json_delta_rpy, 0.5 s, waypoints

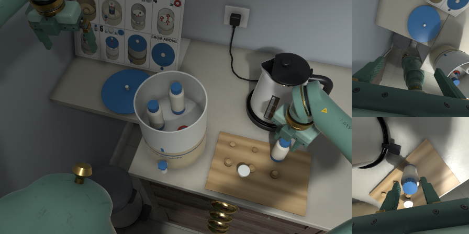R 475 -390 114, 0 0 -100, -63 -77 0, 44. L 560 189 353, 0 0 -100, 0 -100 0, 110. Camera 60 -184 919, 49 12 -86, 14 -99 -6

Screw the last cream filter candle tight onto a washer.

{"right": {"position": {"x": 0.2, "y": 0.1, "z": 0.1}, "grip": 0.00}, "left": {"position": {"x": 0.1, "y": 0.0, "z": -0.1}}}
